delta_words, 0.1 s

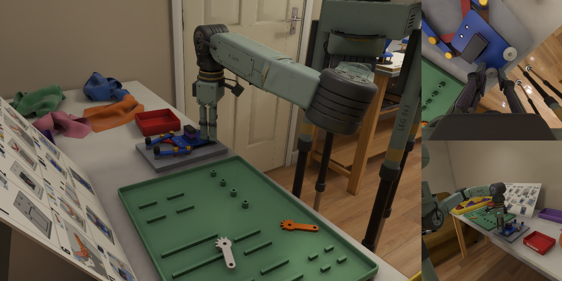R 3 382 809, 0 100 0, 31 0 95, 23. Camera 436, 0 45 89, 100 -1 0

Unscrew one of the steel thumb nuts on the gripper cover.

R up 1 ccw 29 close 4
